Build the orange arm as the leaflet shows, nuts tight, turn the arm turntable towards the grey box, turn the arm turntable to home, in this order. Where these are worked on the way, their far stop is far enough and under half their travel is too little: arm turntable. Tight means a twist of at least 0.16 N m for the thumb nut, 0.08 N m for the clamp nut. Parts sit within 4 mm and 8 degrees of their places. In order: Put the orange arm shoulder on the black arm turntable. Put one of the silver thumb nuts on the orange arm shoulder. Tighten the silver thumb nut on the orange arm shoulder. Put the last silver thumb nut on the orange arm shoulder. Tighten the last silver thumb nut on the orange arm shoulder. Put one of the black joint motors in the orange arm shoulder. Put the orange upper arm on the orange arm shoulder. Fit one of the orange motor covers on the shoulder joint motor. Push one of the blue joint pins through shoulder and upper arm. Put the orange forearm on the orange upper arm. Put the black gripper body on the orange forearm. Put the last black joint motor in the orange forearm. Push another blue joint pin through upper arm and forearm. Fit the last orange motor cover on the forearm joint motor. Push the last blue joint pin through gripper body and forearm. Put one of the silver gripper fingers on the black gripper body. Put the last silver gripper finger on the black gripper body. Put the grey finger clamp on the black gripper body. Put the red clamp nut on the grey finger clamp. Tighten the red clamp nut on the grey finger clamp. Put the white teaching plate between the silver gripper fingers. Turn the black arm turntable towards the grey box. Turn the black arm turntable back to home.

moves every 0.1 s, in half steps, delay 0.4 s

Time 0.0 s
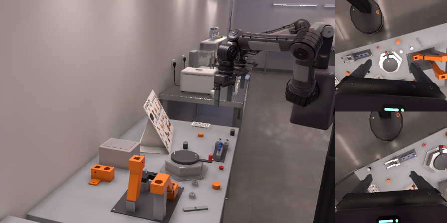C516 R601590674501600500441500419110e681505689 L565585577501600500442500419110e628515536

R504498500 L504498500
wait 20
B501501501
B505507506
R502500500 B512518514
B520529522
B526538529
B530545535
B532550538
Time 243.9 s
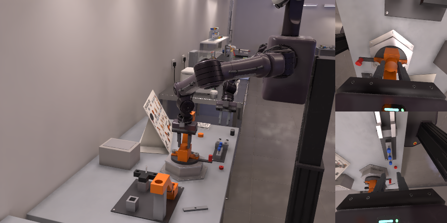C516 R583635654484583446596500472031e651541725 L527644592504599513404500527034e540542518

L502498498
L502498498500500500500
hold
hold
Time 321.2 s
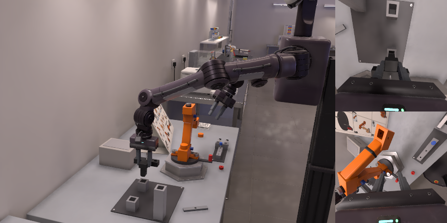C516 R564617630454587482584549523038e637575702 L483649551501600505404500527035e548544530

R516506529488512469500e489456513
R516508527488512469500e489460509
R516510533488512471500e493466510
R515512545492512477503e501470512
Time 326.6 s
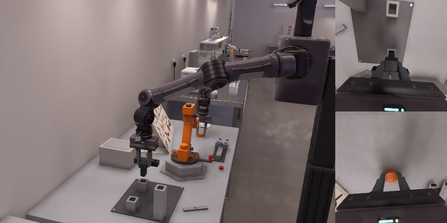C516 R560674717495599484596500472035e619564699 L483649551501600505404500527035e548544530

R501408460
R500412452
R500414448
R500416448
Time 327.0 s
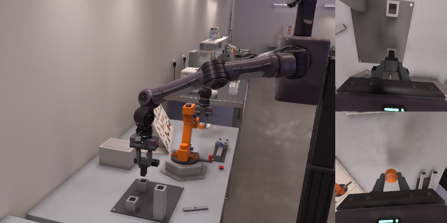C516 R561659715495599484596501472035e628554709 L483649551501600505404500527035e548544530

R500416448e496456506
R500416446e488438503
R500416446e486436499 Le499506514
R498418442e482434493
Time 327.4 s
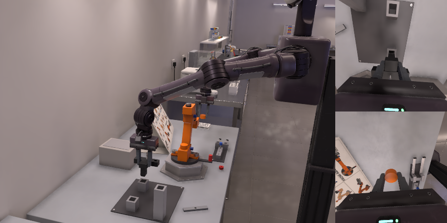C516 R560639706495599484596501472035e635546714 L483649551501600505404500527035e548544530

R495424437e475436486
R489428435e471438482
R485434431e464444475
R479438426e458450471
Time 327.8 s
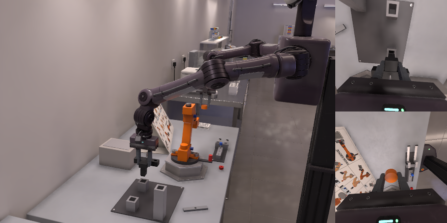C516 R560620694495599484596501472035e635534716 L483648551501600505404500527035e548544530

R478446422e454454465
R474450420e453458460
R472454420e449468458
R470456418e445478454
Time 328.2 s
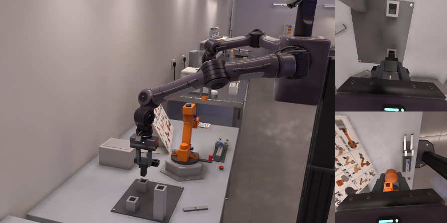C516 R557604679495599484596500472035e631520712 L483649551501600505404500527035e548544530

R468462415e446474446
R466466413e448468438
R466468415e449474436
R466468415e449484436
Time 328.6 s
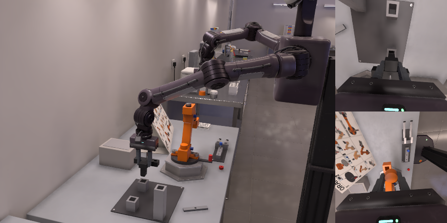C516 R551593662495599484596500472035e622510705 L483649551501600505404500527035e548544530

R466470415e451490432
R466478415
R468490413
R472504414
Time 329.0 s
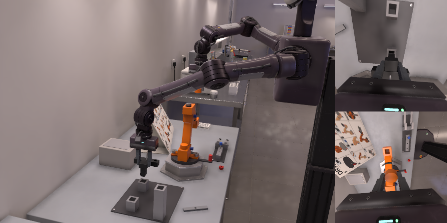C516 R543585642496599484596500472035e611504692 L482649551501600505404500527035e548544530

R478516420
R483526433
R491530455
R498526478
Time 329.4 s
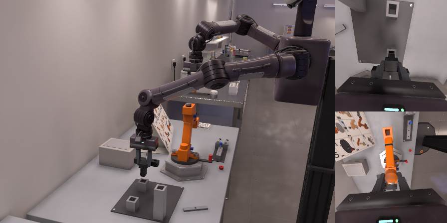C516 R535581623496599484596500472035e601502676 L482649551501600505404500527035e548544530

R502514494
R504504500
hold
hold
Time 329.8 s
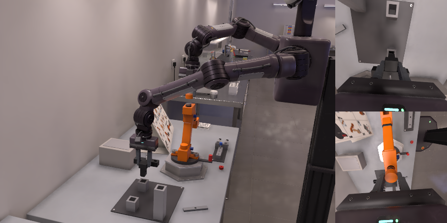C516 R530586607496599484596500472035e594506664 L482649550501600505404500527035e548544530

hold
R506500502
R506502504
R506504504
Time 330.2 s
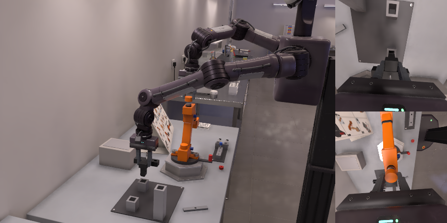C516 R530588606495599484596500472035e594508663 L483649551501600505404500527035e548544530

R506506504
R506508502
R506508500
R504508500
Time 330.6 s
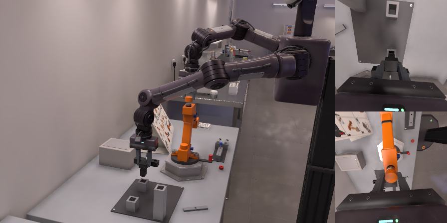C516 R530589606495599484596500472035e594508664 L482649551501600505404500527035e548544530

R504510502
R504510502
R504508500
R504508500
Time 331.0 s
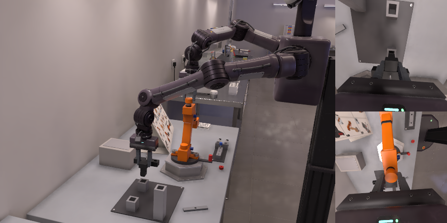C516 R530590607495599484596500472035e594509664 L482649551501600505404500527035e548544530

R506508502e497502492
R506508502
R504506502
R504506502
